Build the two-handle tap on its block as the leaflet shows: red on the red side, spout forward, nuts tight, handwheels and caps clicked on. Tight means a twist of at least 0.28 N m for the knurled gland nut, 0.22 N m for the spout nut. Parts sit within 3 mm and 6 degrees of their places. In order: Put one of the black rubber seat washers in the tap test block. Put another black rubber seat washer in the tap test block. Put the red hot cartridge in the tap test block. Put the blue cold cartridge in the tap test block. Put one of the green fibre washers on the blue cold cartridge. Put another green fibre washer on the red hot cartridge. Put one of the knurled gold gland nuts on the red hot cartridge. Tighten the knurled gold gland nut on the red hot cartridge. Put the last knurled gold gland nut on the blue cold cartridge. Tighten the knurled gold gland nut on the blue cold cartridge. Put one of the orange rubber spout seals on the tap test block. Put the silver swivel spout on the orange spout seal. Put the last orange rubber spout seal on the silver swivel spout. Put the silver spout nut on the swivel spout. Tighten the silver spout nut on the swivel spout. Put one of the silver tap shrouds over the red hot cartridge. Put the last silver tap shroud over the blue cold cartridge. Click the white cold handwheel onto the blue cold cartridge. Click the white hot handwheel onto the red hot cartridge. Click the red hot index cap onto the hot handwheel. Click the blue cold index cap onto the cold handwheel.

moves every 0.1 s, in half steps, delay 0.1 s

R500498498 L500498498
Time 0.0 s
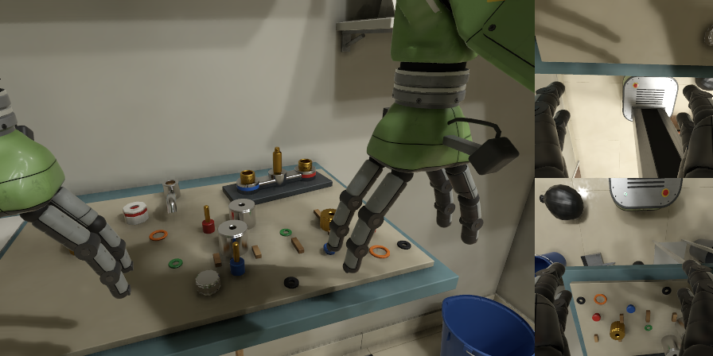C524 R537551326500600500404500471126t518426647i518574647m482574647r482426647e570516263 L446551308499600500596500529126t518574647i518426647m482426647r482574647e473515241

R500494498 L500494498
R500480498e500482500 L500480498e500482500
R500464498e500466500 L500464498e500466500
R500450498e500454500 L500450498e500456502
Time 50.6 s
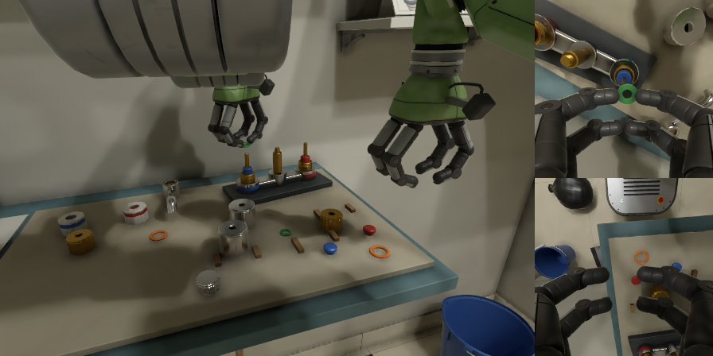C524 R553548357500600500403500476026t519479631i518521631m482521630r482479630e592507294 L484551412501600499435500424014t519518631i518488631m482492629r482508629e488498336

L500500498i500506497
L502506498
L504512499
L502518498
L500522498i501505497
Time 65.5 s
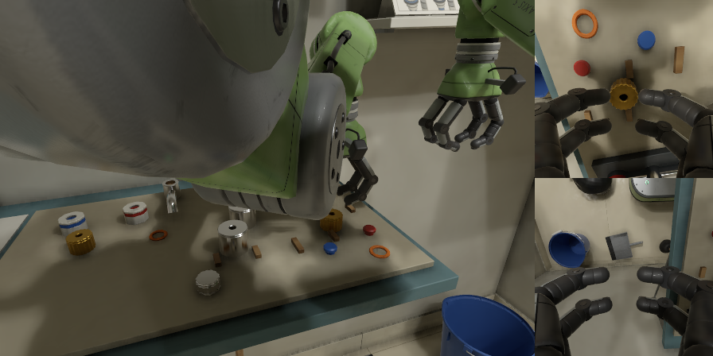C524 R585548391500600500403500476026t519479631i518521631m482521630r482479630e586505317 L527567376500600499401500483027t519522631i518479630m482479630r482521631e501516305

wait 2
Lt500502502i500498502m500497502r500502502
Lt500512511i500487511m500487511r500513511
Lt500528516i500468517m500468517r500532517
Lt500543513i500460514m500460514r500540514
Lt500536505i500466505m500466505r500534505
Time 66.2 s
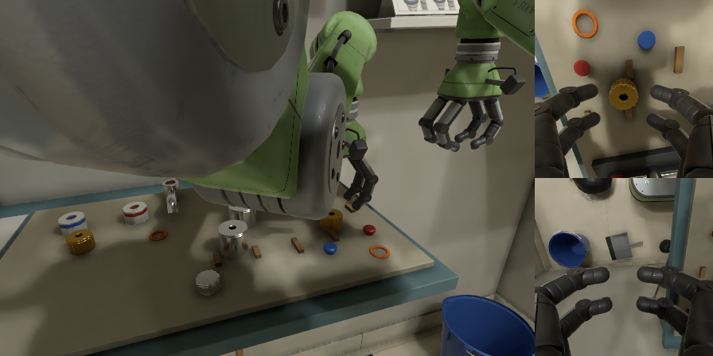C524 R585548391500600500403500476026t519479631i518521631m482521630r482479630e586505317 L527567376500600499401500483071t519543646i518456646m482457646r482543646e501516305

Lt500523499i500477499m500477499r500523499
Li500489498r500512498
hold
hold
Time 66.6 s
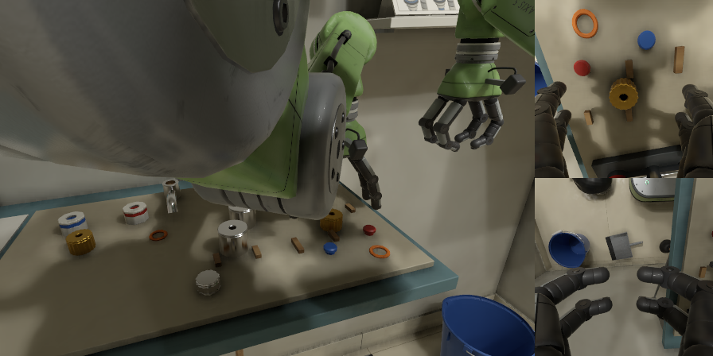C524 R585548391500600500403500476026t519479631i518521631m482521630r482479630e586505317 L527567376500600499401500483126t519574647i518427647m482427647r482573647e501516305

L498500498t500493500i500505500m500506500r500495500
L498502500t500487500i500511500m500512500r500489500
L498506500i500511500m500511500r500489500
L500508498t500492499i500511499m500510499r500490499
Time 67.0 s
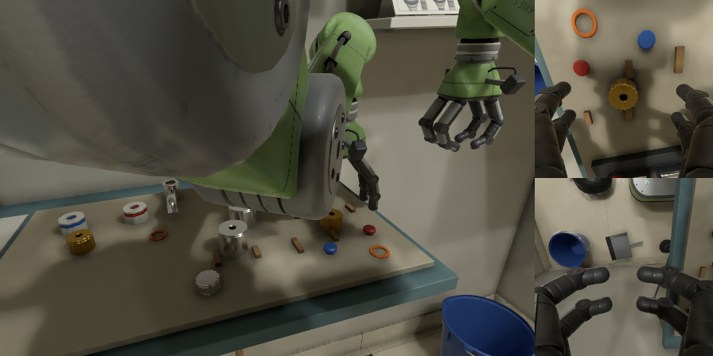C524 R585548391500600500403500476026t519479631i518521631m482521630r482479630e586505317 L526567376500600499401500483113t519564647i518435647m482435647r482565647e501516305

L500510498t500495499i500511499m500511499r500490499
L500514500t500495500i500511500m500511500r500489500
L498516500t500494500i500512500m500512500r500488500
L498514500t500493500i500513500m500513500r500488500
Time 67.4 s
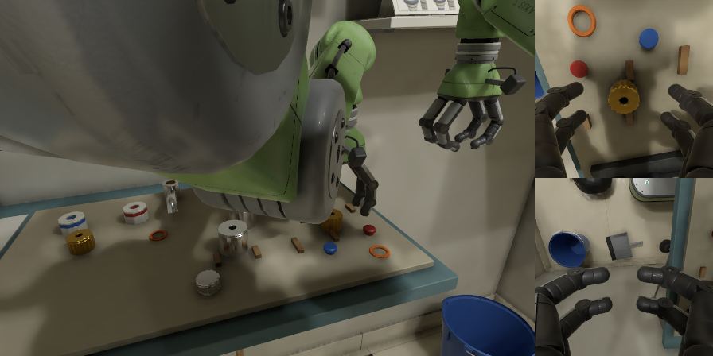C524 R585548391500600500403500476026t519479631i518521631m482521630r482479630e586505317 L527570376500600499401500483092t519557647i518449646m482449646r482552647e501517305

L498514500t500492500i500512500m500512500r500488500
L498512498t500492500i500512500m500512500r500488500
L499508496t500491500i500512500m500512500r500488500
L501506496t500491500i500505500m500505500r500490500
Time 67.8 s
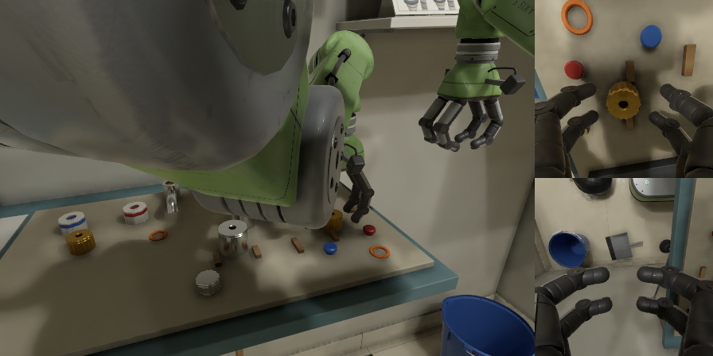C524 R585548391500600500403500476026t519479631i518521631m482521630r482479630e586505317 L526573377500600499401500483067t519546647i518464647m482464647r482537647e501518305

L501506496t500491500i500505500m500505500r500495500
Lt500488500r500497500
Lt500498500i500504500m500504500r500496500
L498500498t500494499i500513498m500513498r500487498
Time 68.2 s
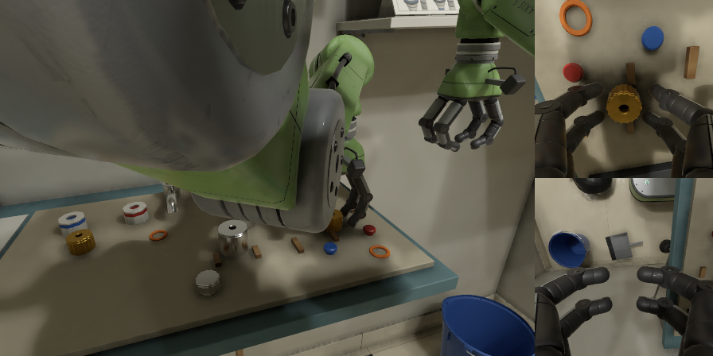C524 R585548391500600500403500476026t519479631i518521631m482521630r482479630e586505317 L527574376500600499401500483048t519533647i518470647m482470647r482530647e501519305

Lt500496500i500501500m500501500r500499500
Lt500493499i500506499m500506499r500495499
Lt500499501i500501501m500501501r500499501
Lt500495501i500508501m500508501r500496501
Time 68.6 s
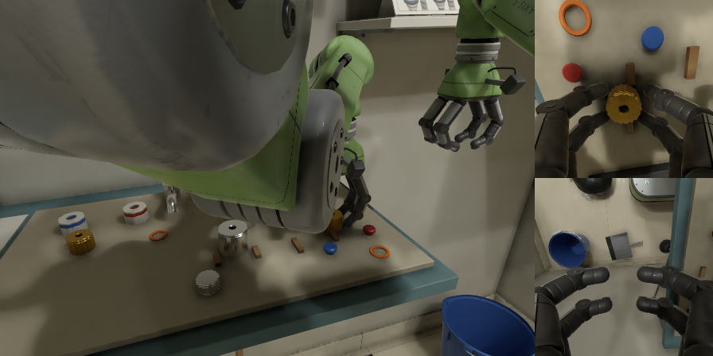C524 R585548391500600500403500476026t519479631i518521631m482521630r482479630e586505317 L527574376500600499401500483036t519528646i518476646m482476646r482524646e501519305

L498498500t500490501i500504501m500504501r500496501
Lt500488500i500505500m500505500r500495500
L498500498t500493500i500504500m500504500r500495500
Lt500496498i500507498m500507498r500493498
